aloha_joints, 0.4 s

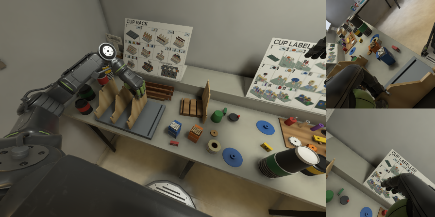R joints 92 47 -46 106 -109 112 -134, 476 -240 433, 0 0 -100, 100 0 0, 96, tips 15 -12 123, 21 106 124, 4 106 125, -13 107 122, -28 104 102. L joints 47 56 -37 88 104 -91 -77, 452 296 155, 7 -4 -100, 15 99 -3, 0, tips 14 -39 124, 20 -55 125, 6 -53 125, -12 -51 122, -28 -51 109. Torso joints 424. Base. Head 20 52. Camera 94 26 606, 58 21 -79, 34 -94 0
[0.828, 0.980, -0.647, 1.528, 1.817, -1.595, -1.344, 0.00, 0.014, -0.039, 0.124, 0.020, -0.055, 0.125, 0.006, -0.053, 0.125, -0.012, -0.051, 0.122, -0.028, -0.051, 0.109, 1.609, 0.819, -0.802, 1.846, -1.901, 1.946, -2.336, 1.00, 0.015, -0.012, 0.123, 0.021, 0.106, 0.124, 0.004, 0.106, 0.125, -0.013, 0.107, 0.122, -0.028, 0.104, 0.102, 0.424, 0.000, 0.000, 0.000, 0.351, 0.908]

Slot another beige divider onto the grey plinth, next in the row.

[0.819, 0.978, -0.648, 1.531, 1.809, -1.583, -1.351, 0.00, 0.016, -0.075, 0.105, 0.019, -0.032, 0.114, 0.005, -0.043, 0.120, -0.011, -0.045, 0.119, -0.027, -0.052, 0.109, 1.609, 0.819, -0.802, 1.846, -1.901, 1.946, -2.336, 1.00, 0.015, -0.012, 0.123, 0.021, 0.106, 0.124, 0.004, 0.106, 0.125, -0.013, 0.107, 0.122, -0.028, 0.104, 0.102, 0.424, 0.000, 0.000, 0.000, 0.349, 0.907]
